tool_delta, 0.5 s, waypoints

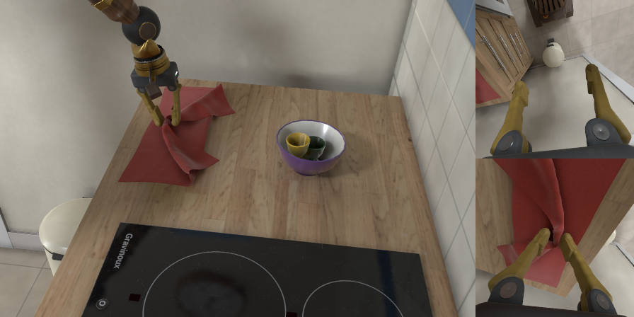R -134 608 877, 17 98 -2, -98 18 13, 20. L -559 392 926, -1 100 0, -99 -1 12, 100. Camera 640, 2 63 77, 100 -3 0

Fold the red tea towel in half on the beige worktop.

R482482476497501510511 L500500500500500500500
